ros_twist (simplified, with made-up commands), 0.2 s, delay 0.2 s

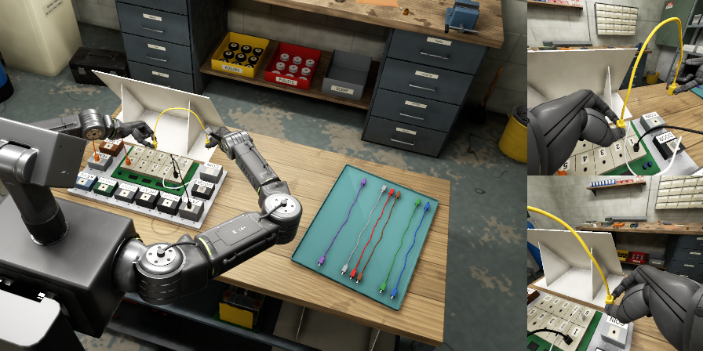R 643 -78 189, 0 67 -74, 100 0 -1, 1, tips 13 30 104, 14 49 105, 5 38 53, -8 36 47, -19 35 43. L 593 92 177, 0 -66 -75, -100 0 0, 0, tips 13 -31 104, 13 -49 105, 5 -38 53, -8 -36 47, -18 -35 43. Base. Camera -330 -505 1214, 65 16 -74, 29 -96 5

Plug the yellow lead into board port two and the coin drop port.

right_twist: {linear: {x: 0.004, y: 0.000, z: -0.026}, angular: {x: 0.00, y: -0.04, z: 0.00}}
right_gripper: {position: 0.000}
right_thumb: {thumb_x: 0.000, thumb_y: 0.000, thumb_z: 0.000}
right_index: {index_x: 0.000, index_y: 0.000, index_z: 0.000}
right_middle: {middle_x: 0.000, middle_y: 0.000, middle_z: 0.000}
right_ring: {ring_x: 0.000, ring_y: 0.000, ring_z: 0.000}
right_little: {little_x: 0.000, little_y: 0.000, little_z: 0.000}
left_twist: {linear: {x: 0.002, y: 0.000, z: -0.026}, angular: {x: 0.00, y: 0.00, z: 0.00}}
left_gripper: {position: 0.000}
left_thumb: {thumb_x: 0.000, thumb_y: 0.000, thumb_z: 0.000}
left_index: {index_x: 0.000, index_y: 0.000, index_z: 0.000}
left_middle: {middle_x: 0.000, middle_y: 0.000, middle_z: 0.000}
left_ring: {ring_x: 0.000, ring_y: 0.000, ring_z: 0.000}
left_little: {little_x: 0.000, little_y: 0.000, little_z: 0.000}
cmd_vel: {linear: {x: 0.000, y: 0.000}, angular: {z: 0.00}}
